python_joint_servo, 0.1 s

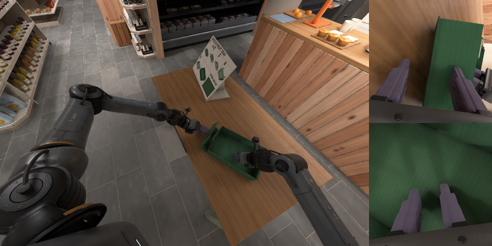R joints 66 24 -80 79 -59 -17 -89, 581 -34 21, 24 35 -91, 69 -72 -10, 30. L joints 72 62 -103 101 -11 6 -39, 553 196 58, 47 -66 -58, 8 -63 78, 60. Torso joints 387. Base. Camera 213 46 706, 40 36 -84, 66 -75 0
right.servo_j([1.160, 0.425, -1.393, 1.375, -1.037, -0.299, -1.558])
right.gripper.move(0.030)
left.servo_j([1.248, 1.083, -1.804, 1.767, -0.197, 0.103, -0.682])
left.gripper.move(0.060)
torso.move(0.387)
base.move(0.000, 0.000, 0.000)

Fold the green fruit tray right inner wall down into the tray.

right.servo_j([1.151, 0.423, -1.394, 1.370, -1.030, -0.291, -1.562])
left.servo_j([1.262, 1.043, -1.818, 1.781, -0.158, 0.092, -0.641])
